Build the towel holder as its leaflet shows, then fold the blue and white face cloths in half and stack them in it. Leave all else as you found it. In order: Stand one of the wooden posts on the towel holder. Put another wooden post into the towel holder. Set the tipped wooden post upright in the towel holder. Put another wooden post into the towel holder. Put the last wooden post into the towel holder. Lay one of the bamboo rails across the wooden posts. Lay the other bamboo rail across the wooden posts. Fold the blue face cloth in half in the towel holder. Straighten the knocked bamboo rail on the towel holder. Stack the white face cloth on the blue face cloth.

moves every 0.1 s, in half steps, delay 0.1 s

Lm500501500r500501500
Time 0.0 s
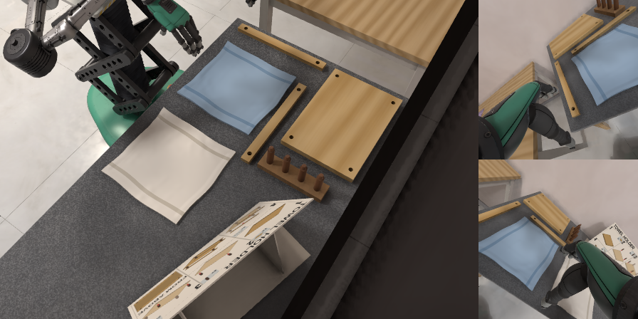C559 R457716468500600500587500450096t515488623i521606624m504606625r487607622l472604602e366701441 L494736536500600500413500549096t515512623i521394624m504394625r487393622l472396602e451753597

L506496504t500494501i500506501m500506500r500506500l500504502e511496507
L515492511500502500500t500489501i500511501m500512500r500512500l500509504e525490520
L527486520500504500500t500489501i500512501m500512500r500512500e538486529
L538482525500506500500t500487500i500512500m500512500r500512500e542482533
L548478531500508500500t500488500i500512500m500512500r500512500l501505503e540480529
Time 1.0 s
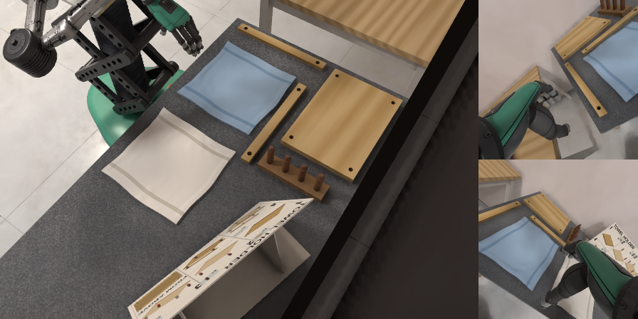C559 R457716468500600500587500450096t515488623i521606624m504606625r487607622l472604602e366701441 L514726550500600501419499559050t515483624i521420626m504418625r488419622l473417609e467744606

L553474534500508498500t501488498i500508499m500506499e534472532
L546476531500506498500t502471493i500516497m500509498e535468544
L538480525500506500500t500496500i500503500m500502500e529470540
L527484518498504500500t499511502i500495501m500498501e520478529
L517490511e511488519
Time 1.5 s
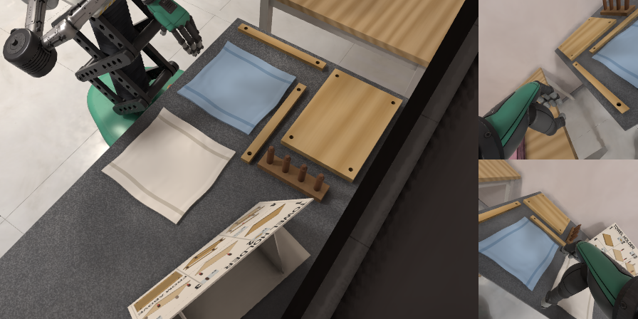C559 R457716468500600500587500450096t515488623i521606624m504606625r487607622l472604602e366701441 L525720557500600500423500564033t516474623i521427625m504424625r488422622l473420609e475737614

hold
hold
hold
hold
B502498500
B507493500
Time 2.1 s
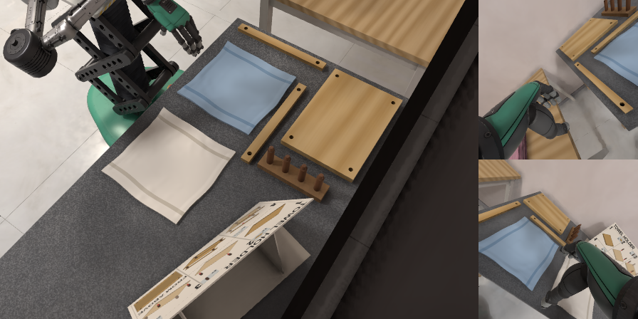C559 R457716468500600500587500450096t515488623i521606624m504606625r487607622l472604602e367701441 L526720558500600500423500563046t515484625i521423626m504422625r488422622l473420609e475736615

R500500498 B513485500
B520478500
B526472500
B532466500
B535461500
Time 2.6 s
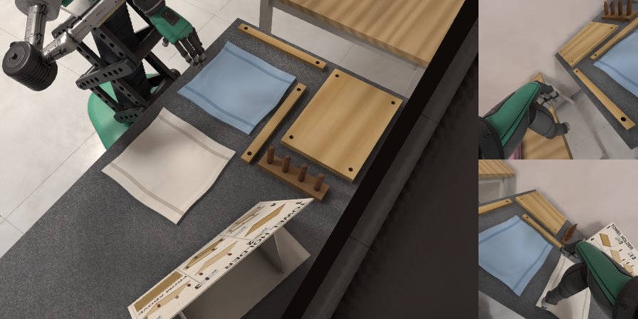C559 R460716452500600500587500450096t515488623i521606624m504606625r487607622l472604602e370701425 L530720542500600500423500563046t515484625i521423626m504422625r488422622l473420609e479736599

B538458500
B540457500
B541457500
B540457500
B537459500
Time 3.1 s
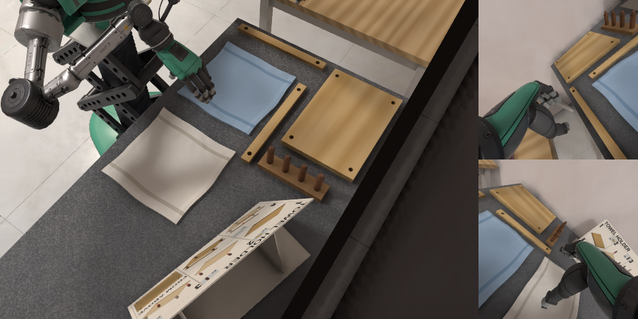C559 R468716423500600500587500450096t515488623i521606624m504606625r487607622l472604602e377701396 L537720512500600500423500563046t515484625i521423626m504422625r488422622l473420609e486736570

B534463500
B529469500
B524474500
B518481500
B511488500
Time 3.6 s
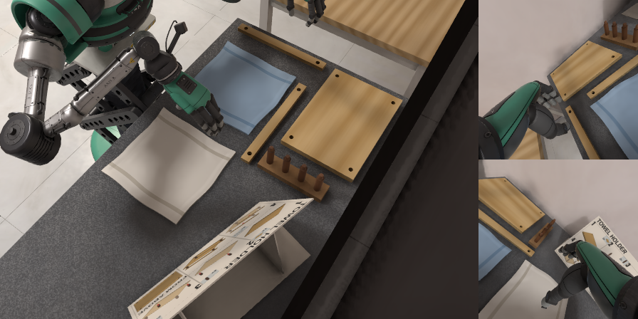C559 R472717402500600500587500450096t515488623i521606624m504606625r487607622l472604602e382701375 L542720491500600500423500563046t515484625i521423626m504422625r488422622l473420609e491736550

B504495498
B500499491
B500501478
B500501464
B500500451
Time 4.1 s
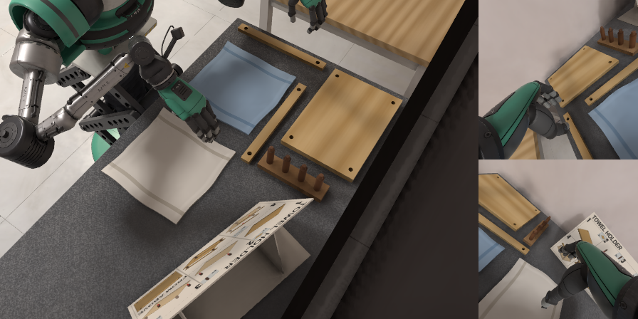C559 R466716397500600500584500445096t515488623i521606624m504606625r487607622l472604602e375701375 L541720482500600500426500568046t515484625i521423626m504422625r488422622l473420609e494736543

B500500440
B500500432
B500500426
B499500423
B500500422
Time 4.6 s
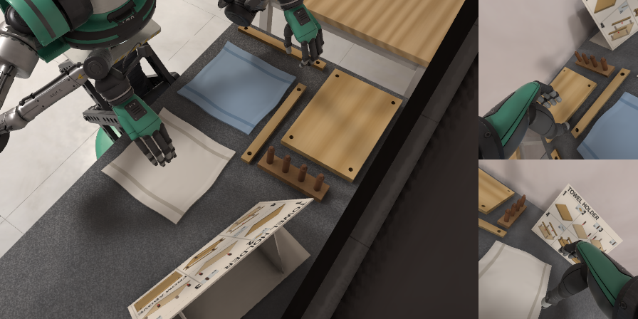C559 R439716383500600500568500427096t515488623i521606624m504606625r487607622l472604602e345701384 L532720448500600500445500584046t515484625i521423626m504422625r488422622l473420609e501736518

B500500424
B500500430
B500500438
B500500449
B500500461
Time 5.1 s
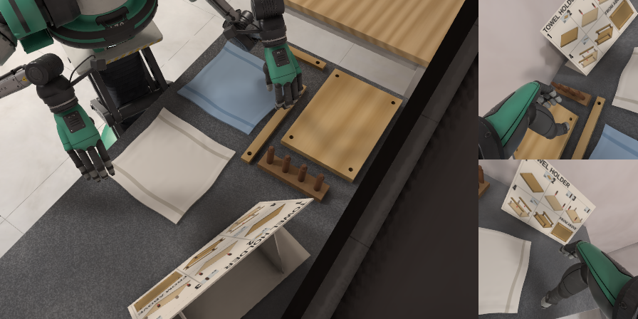C559 R410716377500600500549500413096t515488623i521606624m504606625r487607622l472604602e319701400 L516720417500600500467500594046t515484625i521423626m504422625r488422622l473420609e502736493

B500500475
B500500488
hold
hold
hold
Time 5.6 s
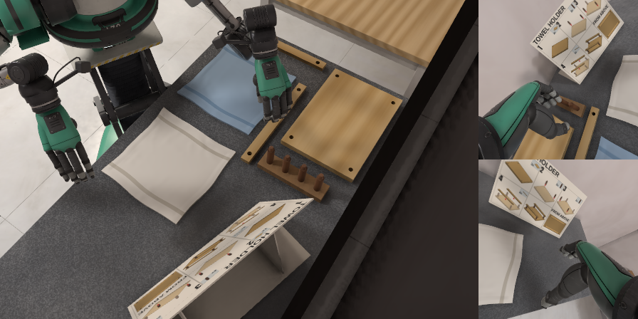C559 R404716376500600500544500410096t515488623i521606624m504606625r487607622l472604602e314701404 L512720412500600500471500596046t515484625i521423626m504422625r488422622l473420609e502736488

hold
Li500499500
Lt500503500i500495501m500498500r500501500
Lt500512501i501486502m500491501r500515494l501507500
Lt500521500i502479500m501481501r501533476l504526492
Lt500524498i502480498m502476500r502536457l506541471
Lt500517497i502485497m502480499r503522454l505533456
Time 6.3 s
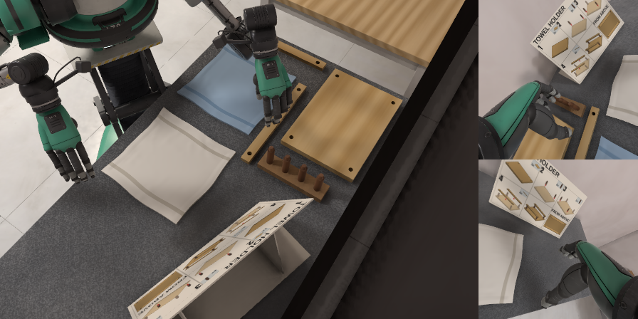C559 R404716376500600500544500410096t515488623i521606624m504606625r487607622l472604602e314701404 L512720412500600500471500596084t515503625i523402626m505405627r489453599l477446601e502736488

Lr501507468l502515460
Ll500501478
Ll501500495
Ll501500498
Lr500499499l501500498
Ll500500498
Ll500500499
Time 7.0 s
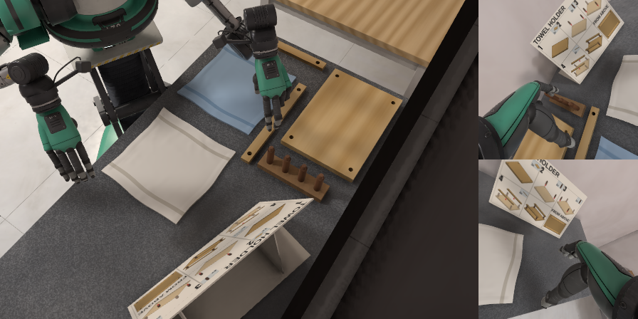C559 R404716376500600500544500410096t515488623i521606624m504606625r487607622l472604602e314701404 L512720412500600500471500596096t515512623i524394624m506394625r490460566l479462560e502736488

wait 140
L502500498t500498501
L509502491500502500500t500488502i500506501m500506500e512490505
L519506481500504500500t500483502i500511501m500512500e523482510
L532510470500504500500t500486501i500512501e520480503
L541512461500506500500t500491500i500512500m500512500
L551514450500508500500t500491499i500511500m500512500
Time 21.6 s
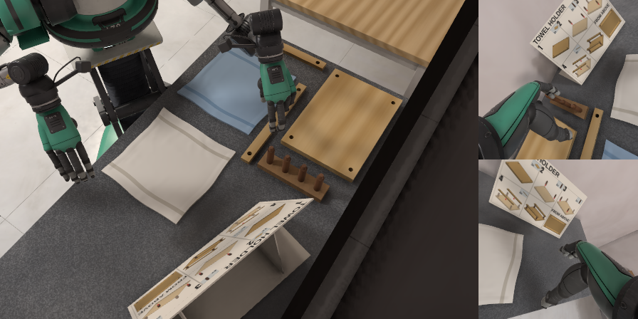C559 R404716376500600500544500410096t515488623i521606624m504606625r487607622l472604602e314701404 L517721407500600500473500596075t515496625i524406626m506405625r490460566l479462560e505732488

L556516442498510500500t500489500i500511500m500512500
L562518440498510500500t500495500i500511500m500512500
L564518439498510498500t500496500i500504500m500505500
L564520437498510498500t500498500i500504500m500504500
L560524436498510498500m500502500
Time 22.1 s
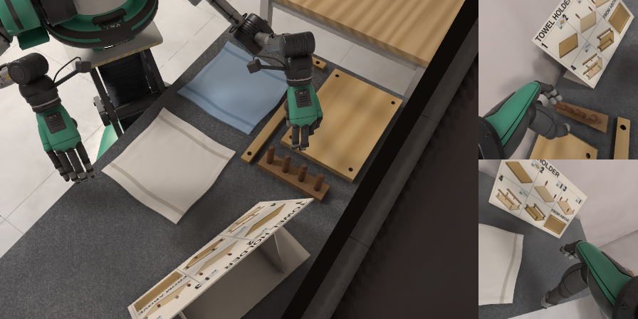C559 R404716376500600500544500410096t515488623i521606624m504606625r487607622l472604602e314701404 L532726392500600501482499598051t515486625i524420626m506420626r490460566l479462560e507724479

L558532440498508498500t501493499i500506499m500506499r500500499l500499499
L552540446498508498500t500499500i500501500m500501500r500500501l500499500
L541544461r500500501
L528544474r500500501
L517538485
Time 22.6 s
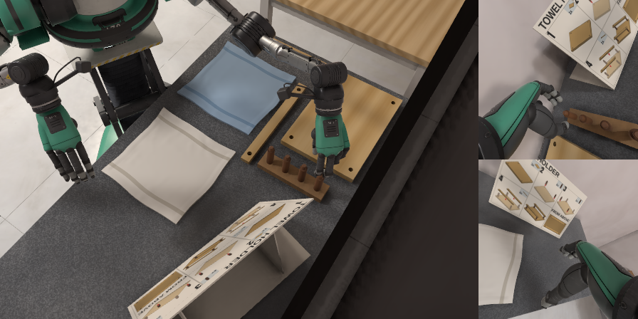C559 R404716376500600500544500410096t515488623i521606624m504606625r487607622l472604602e314701404 L546736379500600501489499599045t515483625i524423626m506423625r490460567l478461560e506715471

L511528489
L506516494
hold
hold
hold
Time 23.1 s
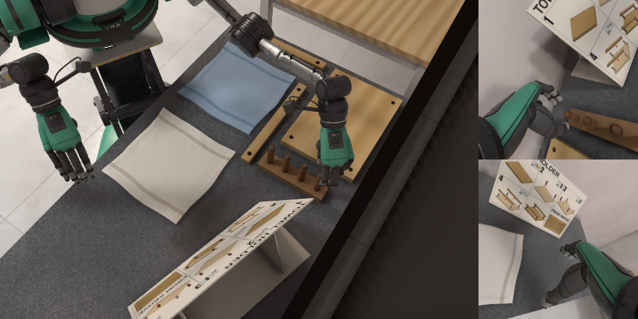C559 R404716376500600500544500410096t515488623i521606624m504606625r487607622l472604602e314701404 L548741377501600500489500599046t515484625i524423626m506422626r490460567l478461560e505715470

hold
hold
hold
L498498498
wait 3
L500508502
L500518502
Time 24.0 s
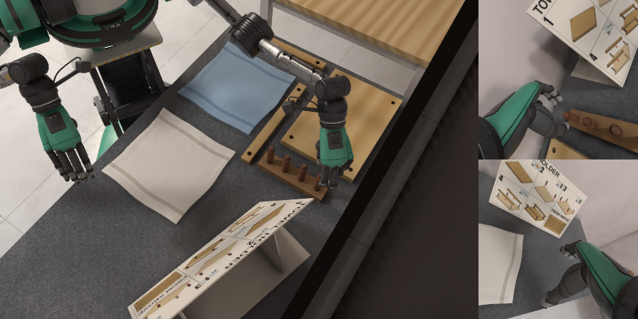C559 R404716376500600500544500410096t515488623i521606624m504606625r487607622l472604602e314701404 L548740377501600500488500599046t515484625i524423626m506422626r490460567l478461560e505715470

L500526502
L500530500
L500536502
L502538502
L502534502
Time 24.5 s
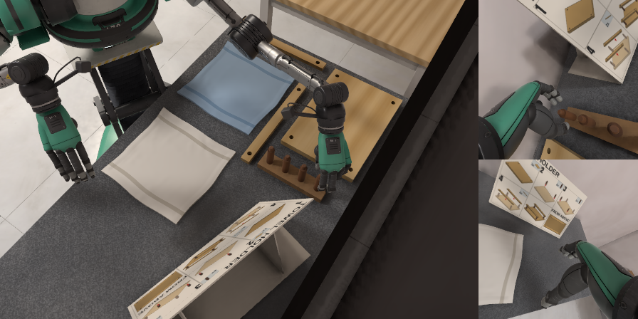C559 R404716376500600500544500410096t515488623i521606624m504606625r487607622l472604602e314701404 L548749377500600500488500599046t515484625i524423626m506422626r490460567l478461560e504718471

L500528502
L498522502
L500516500
L500508500
hold
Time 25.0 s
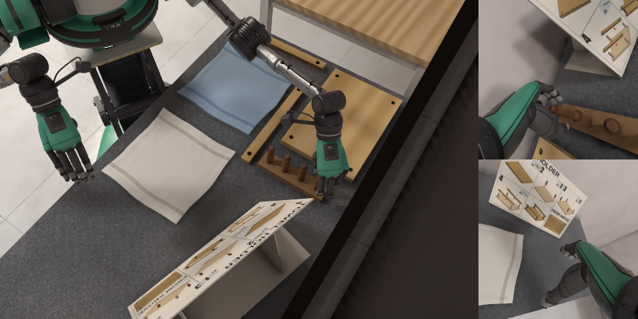C559 R404716376500600500544500410096t515488623i521606624m504606625r487607622l472604602e314701404 L548755378501600500488500599046t515484625i524423626m506422626r490460567l478461560e503720472

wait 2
Lt500494500i500506500m500505500
hold
Lt500494500i500506500m500505500
Lt500495500i500506500m500505500
Lt500495500i500506500m500505500
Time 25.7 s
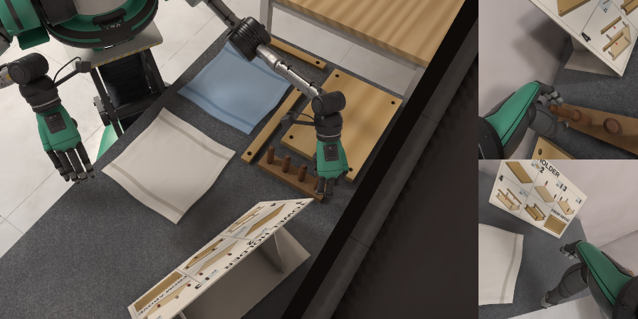C559 R404716376500600500544500410096t515488623i521606624m504606625r487607622l472604602e314701404 L548755378501600500488500599035t515478625i524429626m506428626r490460567l478461560e503720472

Lt500495500i500506500m500505500
Lt500495500i500506500m500505500
Lt500494500i500506500m500505500
Lt500495500i500506500m500505500
Lt500495500i500506500m500506500
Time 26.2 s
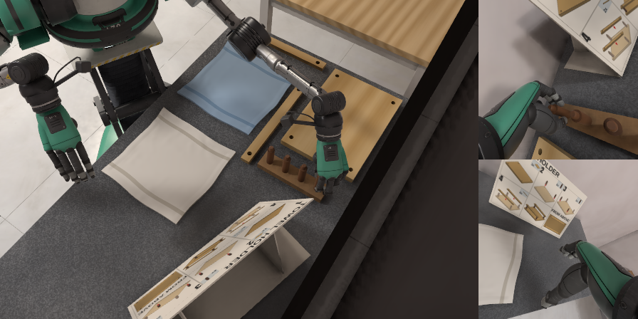C559 R404716376500600500544500410096t515488623i521606624m504606625r487607622l472604602e314701404 L548755378501600500488500599019t515471625i524438626m506435626r490460567l478461560e503720472

Lt500494500i500507500m500506500
Lt500499499i500501499m500506499
Lm500503500
Lt502480493i498511496m500507496r500500498l501500499
Lt504465486i496518494m499513493r500500497l501500497
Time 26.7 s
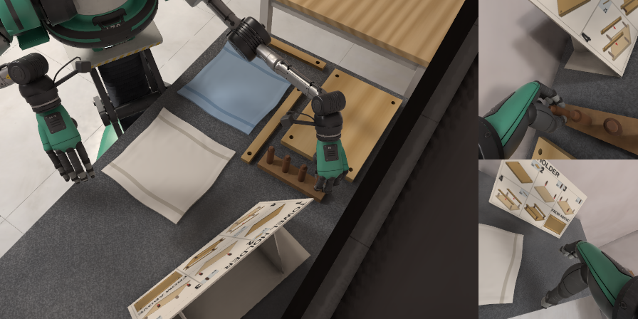C559 R404716376500600500544500410096t515488623i521606624m504606625r487607622l472604602e314701404 L548755378501600500488500599014t515470625i524441625m506441626r490460567l478461560e503720472

Lt504465485i496519493m499514492
Lt504467486r500500497
L500498500r500500497l501500497
L500492502
L500484502r500500497
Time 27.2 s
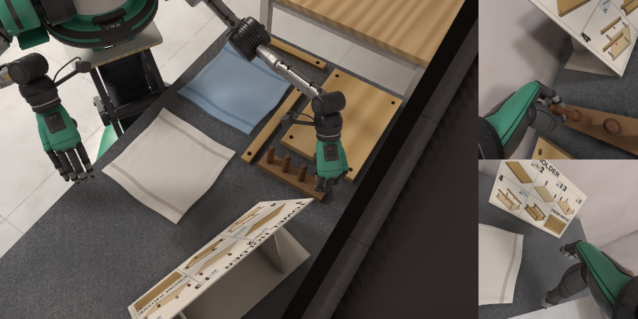C559 R404716376500600500544500410096t515488623i521606624m504606625r487607622l472604602e314701404 L548755378500600500488500599010t514466624i524441626m505442625r490460562l479460556e503720472

L500478502r500500497l500500498
L500472500
L500470500r500499497l500500498
L500470500
L500472500
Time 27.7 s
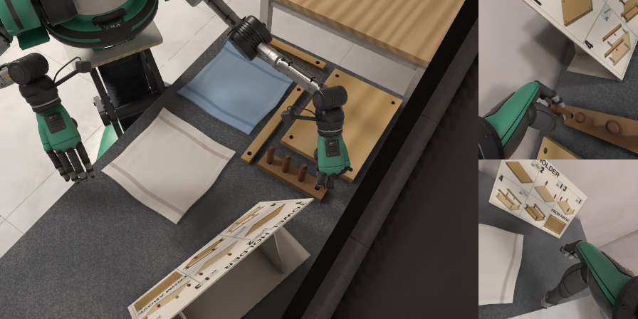C559 R404716376500600500544500410096t515488623i521606624m504606625r487607622l472604602e314701404 L548748378501600500488500599010t514466624i524441626m505442625r490460558l479460553e504718471

L500478500i496519492r500499499l500499499
hold
hold
Li498520492r499499499l500499499
hold
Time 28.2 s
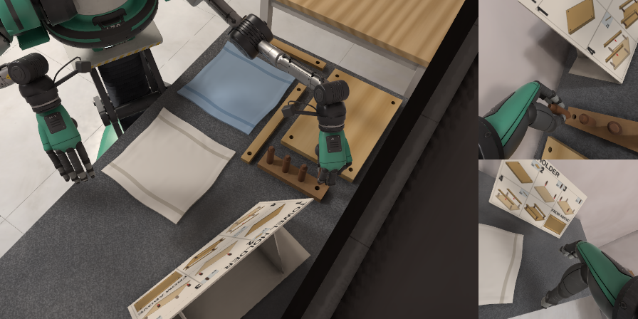C559 R404716376500600500544500410096t515488623i521606624m504606625r487607622l472604602e314701404 L548745378501600500488500599010t514467624i522441626m505442625r490459557l478459552e505717471

L504498504500496500500
L511496509500492500500
L521494515498486500500
L529494520498482500500
L538494525498476498500
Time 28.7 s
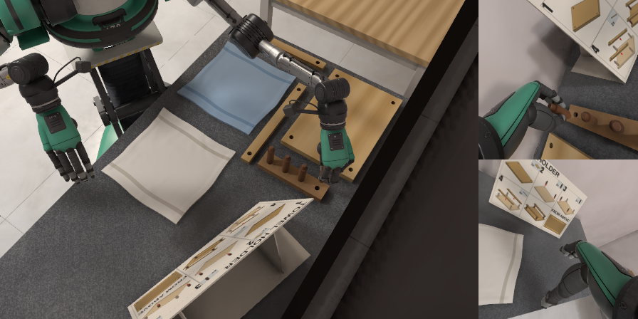C559 R404716376500600500544500410096t515488623i521606624m504606625r487607622l472604602e314701404 L551744380501600499481501598009t513466624i524442626m505442625r490458556l478459551e506718473

L542492531496472498500
L546494531496470498500
L550500529496470498500
L548504523496470498500
L546508521498472498500
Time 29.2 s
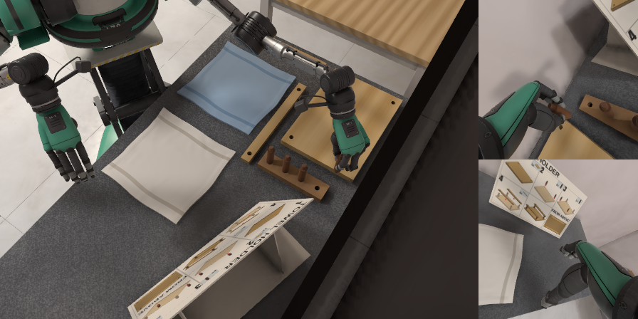C559 R404716376500600500544500410096t515488623i521606624m504606625r487607622l472604602e314701404 L563744387502600496457505590009t513466624i524442626m505442625r490458556l478459551e508721478

L541510519498474498500t507469486r500499500
L535510518498478498500
L525512512498484498500
L513514507
L504514504i495520491
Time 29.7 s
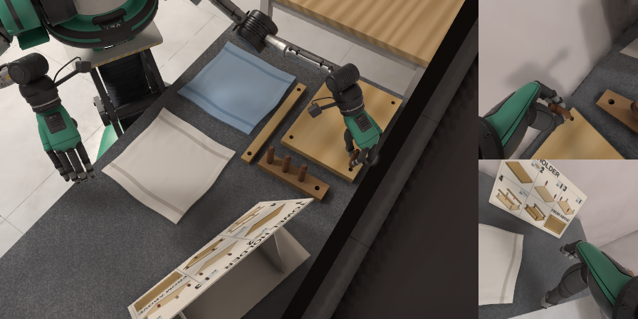C559 R404716376500600500544500410096t515488623i521606624m504606625r487607622l472604602e314701404 L572747391504600495441507580009t513466624i524442626m505442625r490457556l478459551e509722480

hold
hold
hold
L498504502498500500500
L496508502496498498500t501468486i502523490m501512494
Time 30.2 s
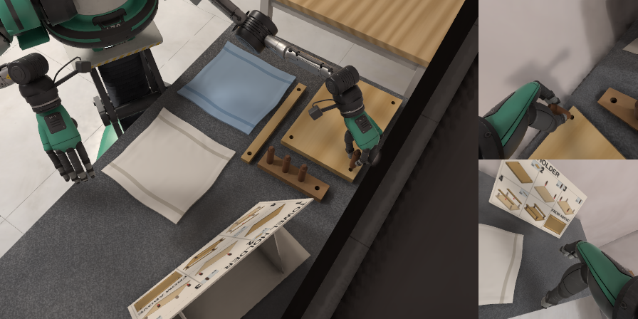C559 R404716376500600500544500410096t515488623i521606624m504606625r487607622l472604602e314701404 L572748391505600495441507580010t518467625i518440626m504443625r490457556l478459551e508722481

L498510504
L500508502498500500500t499468486m501511494
L500508502i496521491
L500506500
L500506500t506470486i494518492m499514493
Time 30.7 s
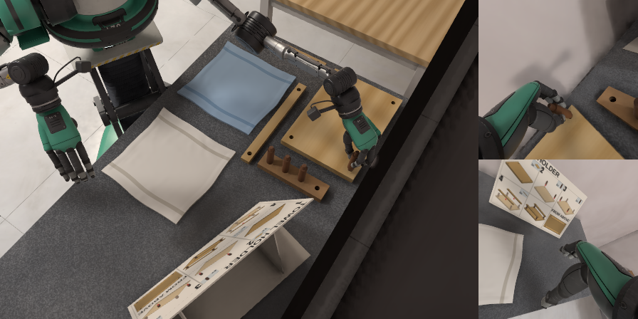C559 R404716376500600500544500410096t515488623i521606624m504606625r487607622l472604602e314701404 L571751392505600493440509580008t511465624i527444625m507441625r490457556l478459551e508725482

L500508500t509470487i493516493
L500510502
L500514500t512467484i493518491m499517491
L500516500t513463481i493522490m499519490
L500520500t513460477i492523488m498521488
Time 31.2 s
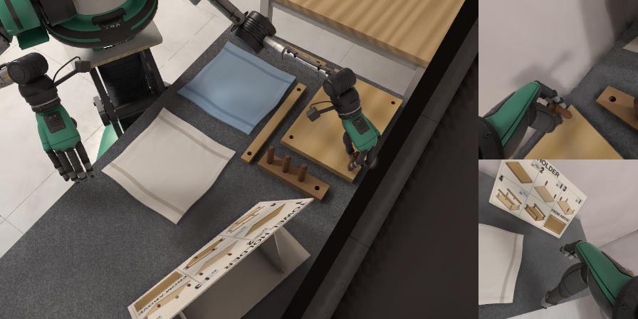C559 R404716376500600500544500410096t515488623i521606624m504606625r487607622l472604602e314701404 L572751392505600492440510580006t510464623i529445625m507441625r490457556l478459551e508725482

L498522500t513460478
L500524500t514463480i490526486
Lt509464479i491525488m500519489
L498524500
hold
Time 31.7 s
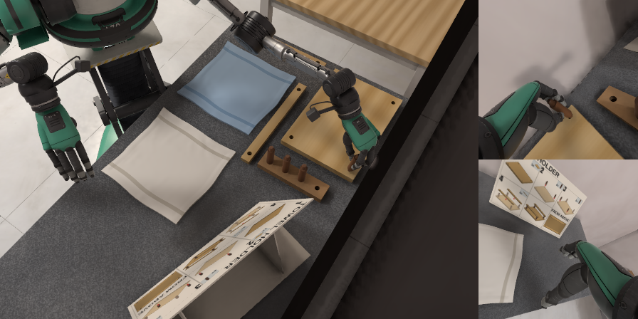C559 R404716377500600500544500410096t515488623i521606624m504606625r487607622l472604602e314701404 L572751392506599491440510580003t512460622i528439627m504443624r490457556l478459551e508725482

Lt509469482i490530486m502512493
Lt510472485i490526489m502511494
L500514500t508479490i491523491m501508496r500499499
L496508494t504483492i490523492m499504498
L496504494t503486494i490521493m499502499
